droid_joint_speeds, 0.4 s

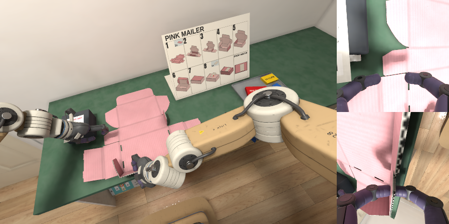R joints 64 7 -104 95 -33 -43 -35, 357 66 35, 36 48 -80, -91 -2 -42, 0, tips 0 -9 130, 0 4 131. L joints 68 19 -68 47 -66 -10 -161, 537 173 60, 19 -33 -92, -1 -94 34, 36, tips 0 27 131, 0 -26 131. Torso joints 554. Base. Camera 179 -48 610, 55 -12 -83, -31 -95 -7

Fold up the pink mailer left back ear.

[0.03, 0.01, 0.05, 0.07, -0.10, -0.03, 0.08, 1.00, 0.000, 0.000, 0.000, 0.000, 0.000, 0.000, -0.01, 0.00, 0.00, 0.01, 0.00, 0.00, 0.00, 0.68, 0.000, 0.009, 0.000, 0.000, -0.010, 0.000, 0.000, 0.000, 0.000, 0.000]
